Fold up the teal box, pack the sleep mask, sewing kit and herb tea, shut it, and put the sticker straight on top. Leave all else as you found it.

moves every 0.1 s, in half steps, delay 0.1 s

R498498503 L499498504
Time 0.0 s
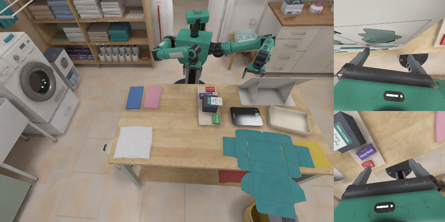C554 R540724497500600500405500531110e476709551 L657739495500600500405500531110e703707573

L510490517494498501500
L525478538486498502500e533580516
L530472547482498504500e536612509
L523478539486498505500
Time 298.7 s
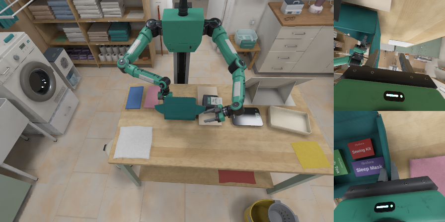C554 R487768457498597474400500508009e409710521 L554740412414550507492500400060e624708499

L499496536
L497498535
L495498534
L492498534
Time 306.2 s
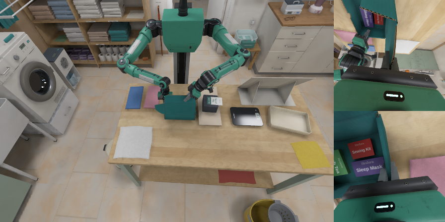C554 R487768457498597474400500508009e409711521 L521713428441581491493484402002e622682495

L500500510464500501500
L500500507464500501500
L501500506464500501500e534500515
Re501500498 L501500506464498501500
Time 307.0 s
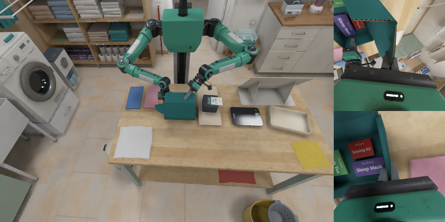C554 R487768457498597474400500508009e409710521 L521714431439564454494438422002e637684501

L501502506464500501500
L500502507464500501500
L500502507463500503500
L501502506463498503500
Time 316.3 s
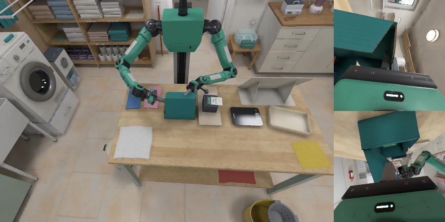C554 R488742450586550494507500600000e399724537 L522721444437486424501402518002e630755537

hold
L501500506500502500500
R503498502 L500500510
R503500502 L499502514502504501500e511492498
R502500504 L501502516
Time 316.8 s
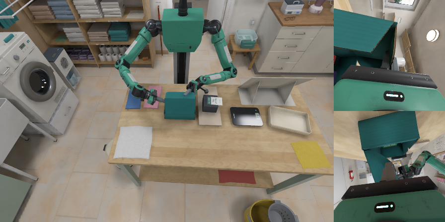C554 R488743450586550494507500600000e399724537 L522721444437486424501402517002e631755537

R502500504 L501502516
R502502504 L501502516503502500500
R504502505 L501502516
R502502507 L501502516
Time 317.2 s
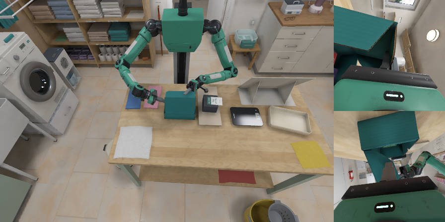C554 R488743451586550494507500600000e399724537 L522722447437487424501401516002e632755538

R501502506 L499504514
R501502506 L499504514
R504502505 L501504516
R504502505 L501504516503502500500
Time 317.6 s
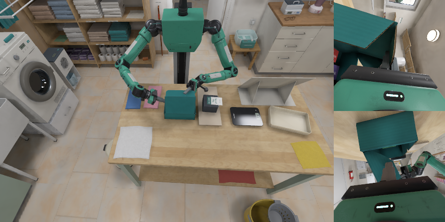C554 R488744452586550494507500600000e399724538 L522723450437487424501401516002e632756540

R501502506 L501504513
R501500506 L501504513
R501502506 L502506514
R502502504 L502506514503504500500
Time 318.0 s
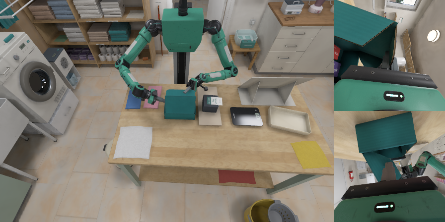C554 R489745453586550494507500600000e398725539 L523723452437487423501401515002e633757542

R502502504 L502506514
R502502504 L501508513503502500500
R501502506 L499508514
L500506510503502500500
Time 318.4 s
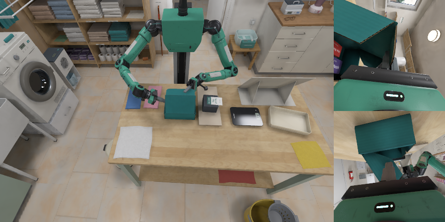C554 R489746453586550494507500600000e398725539 L523724454437488424501401514002e634758544

hold
hold
R503498502
hold
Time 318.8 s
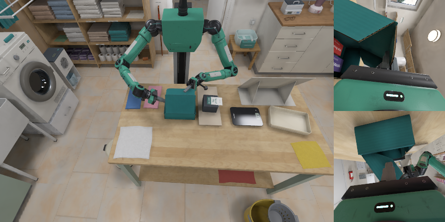C554 R488746453586550494507500600000e398725539 L523725455437488424501401514002e634758544

hold
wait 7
R504500508 L500504510
R505502514 L501506516
R505504514 L501508518503500500500
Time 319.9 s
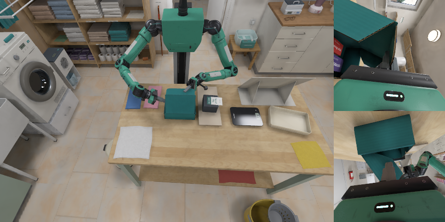C554 R489746454586550493508500600000e398725540 L523725456437489424501401514002e634758544

R503504510 L501508518
R502504507 L501510518503500500500
R501502506 L501510516503500500500e506498505
R490498503503500502500 L501510516503500500500
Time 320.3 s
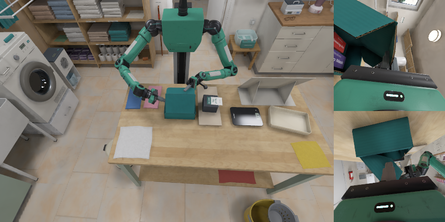C554 R489748456586550494507500600000e397726541 L523727459437490423501401513002e635759548

R479492495506500505500 L501512516
R476482475513500509500 L501514516503502500500
R481472459519498511500 L501512516504502501500
R490472449521498513500 L502514514
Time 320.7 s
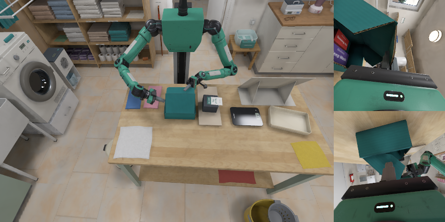C554 R485746452584554497507493599000e399722536 L523729462437491423501401511002e635760551

R502480450522498514500 L502514514503500500500
R520486455522498514500 L502514514
R537488460521498513500 L502514514504500498500
R553494472517498510500 L503514512
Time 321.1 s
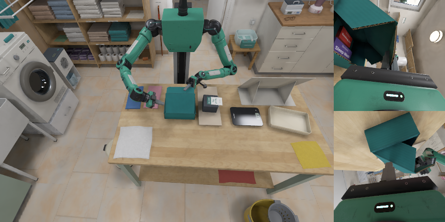C554 R487742442579561509507477597000e411715522 L524732465437491423501401510002e636761554

R563500484513498509500 L503512510503500500500
R565506495508500506500 L501512508503500500500
R563510499e538498478 L502510507
R562520493 L501508506503500500500
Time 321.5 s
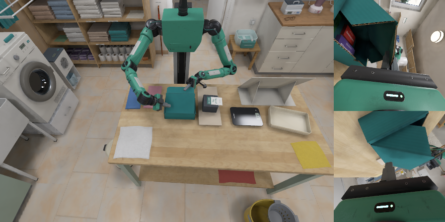C554 R499742438575564515507469595000e421713515 L524734467437492423501400509002e636763556

R559526486
R542524493 L502504501
R518514503
R504506508
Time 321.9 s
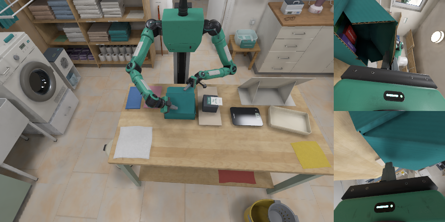C554 R510748436575564515507469595000e428715512 L524735468436493423501400508002e636763557

R501504508
hold
hold
hold
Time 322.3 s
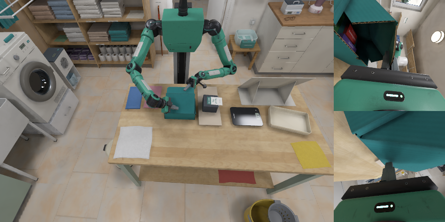C554 R510749437576564515507469595000e427716513 L524735468436493423501400508002e636763557

R498500503 L500500500503500500515
R498502503 L502500501503500500513
L502500511
L501500526
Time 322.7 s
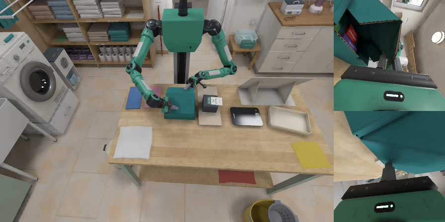C554 R510749437576564515507469595000e427716513 L524735468436494423501400507015e636763557

R499500504 L499500539e502506524
L497502548497500500500e501508533
L497504552
L494504550500500500500
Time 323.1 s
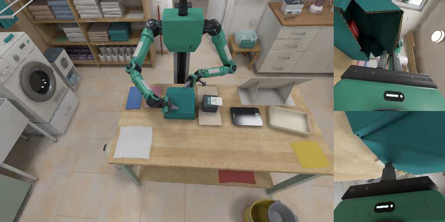C554 R510749437576564515508469595000e427716513 L524736478436493423501400508015e637764564

L487494535511500498500
L483488517524500498485
L480482503531500498500
L481482496534500498500e493474418
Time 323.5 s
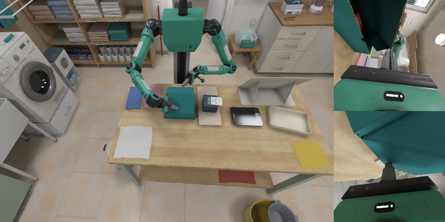C554 R510749438576564515507469595000e427716513 L521734482437505423500400493000e637763558

L480486490531500498500e486474421
L482490487528500498500
L485496487527502497500
L488498489524502498500
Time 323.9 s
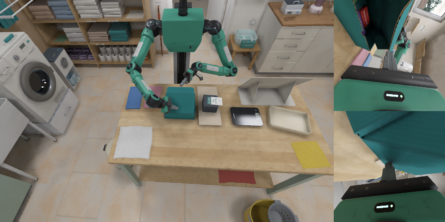C554 R510749437576564515507469595000e427716513 L517732479437523426498404472000e633758544

L494500495514500498500
hold
hold
hold
R502502504 L500492503
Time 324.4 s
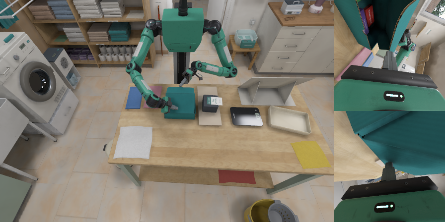C554 R510749437576564515507469595000e427716513 L516733478437528428497406466000e632757541

R501504506 L500490503
hold
R500506507 L500502500
R501508508 L500512500
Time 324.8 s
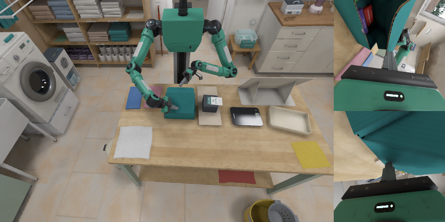C554 R510749438576564515508469595000e427716514 L516732478437528428497406466000e632757541

L498518499
R501506506 L488518499
L480518500e486508499
L484520498
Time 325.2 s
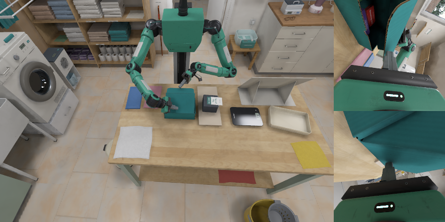C554 R510750438576564515508469595000e426717514 L514736478437528428497406466000e630759542

L493518493
R500502503 L498518489
L499518487
L499516487
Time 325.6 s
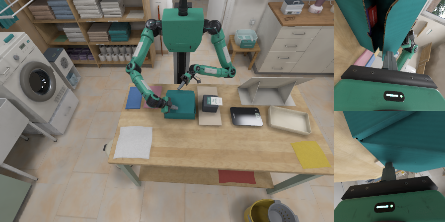C554 R510750438576564515508469595000e426717514 L513740476437528428497406466000e629759543

L501514486
L499512484
L500510483500500500500
L499506484
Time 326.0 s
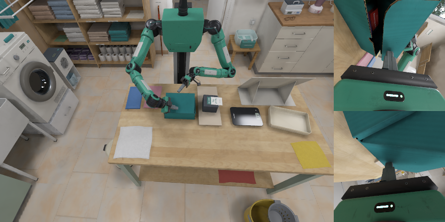C554 R510750438576564515508469595000e426717514 L513743473437528428497406466000e629759543

L499506484
L499506487
L499506492
L499508494e501496496
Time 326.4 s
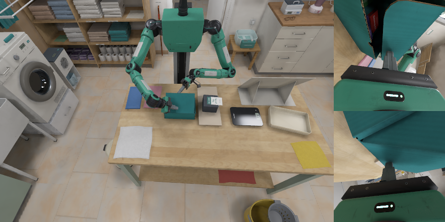C554 R510750438576563515508469595000e426717514 L513745470436528428497406466000e629759542

L500510497
L500508497
L500504500
hold
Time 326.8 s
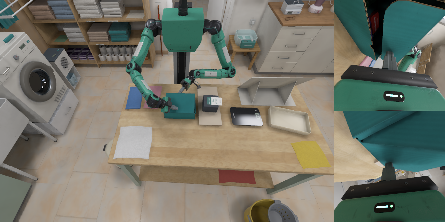C554 R510750438576564515508469595000e426717514 L513746469436528428497406466000e629759542

hold
R500502503 L500506503
R500504503 L500514503
R501504506 L500516503
R501504506 L500514503
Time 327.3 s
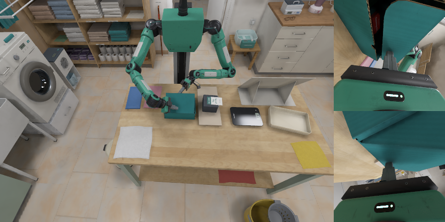C554 R510750439576564515507469595000e426717514 L513748469437528428497406466000e629760544

R501504506 L500512503
R501504506 L500512503
R501506506 L500508503
R501506506 L500506503
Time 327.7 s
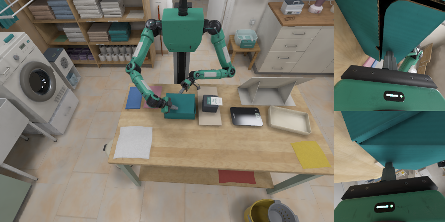C554 R510751439576564514508469595000e426717514 L513751470436528428497406466000e629761546

R501506506 L500502503
R501508506 L501500506
R501508506 L502498511
R500510507 L505494516
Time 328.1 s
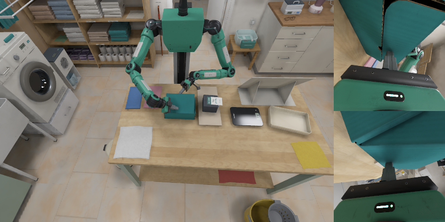C554 R510751439576563514508469595000e426718515 L513751471437528428497406466000e630761547

R501512508 L511488523e514496505
L513486527e518496506
R502510507 L507488520
L503494510
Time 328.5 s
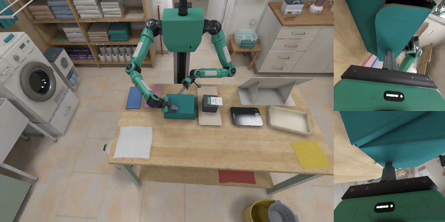C554 R510752440576563514508469595000e426718515 L515749475437528428497406466000e632761548

hold
hold
R500502503 L498486506
R502498501 L496472512
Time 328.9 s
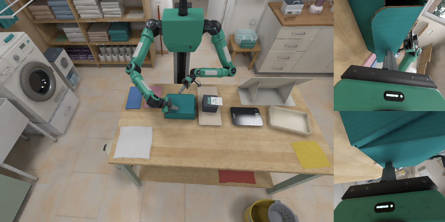C554 R510752440576563514508469595000e426718515 L515749476437528428497406466000e632761548

R500492500 L493462512
R500490500 L493460510
R501490498 L493466507e492490477
R501492498 L495476504
